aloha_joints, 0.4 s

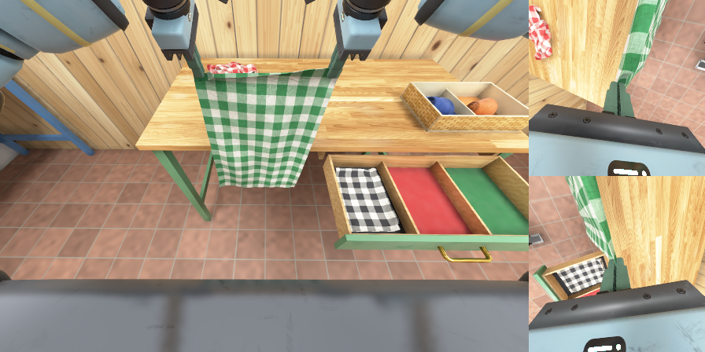R joints 136 29 -85 83 -94 93 -36, 622 -154 1063, 35 0 -94, 94 0 35, 2. L joints 129 27 -74 84 -102 99 -36, 621 149 1064, 35 0 -94, -94 0 -35, 2. Torso joints 358. Base. Head 0 55. Camera 199 0 1249, 58 0 -82, 0 -100 0
[2.258, 0.472, -1.290, 1.459, -1.776, 1.734, -0.625, 0.02, 2.375, 0.503, -1.475, 1.457, -1.646, 1.615, -0.625, 0.02, 0.358, 0.000, 0.000, 0.000, 0.001, 0.960]

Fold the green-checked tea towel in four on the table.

[2.256, 0.469, -1.291, 1.448, -1.774, 1.735, -0.633, 0.00, 2.373, 0.499, -1.477, 1.445, -1.645, 1.617, -0.631, 0.00, 0.358, 0.090, 0.001, 0.000, 0.001, 0.960]
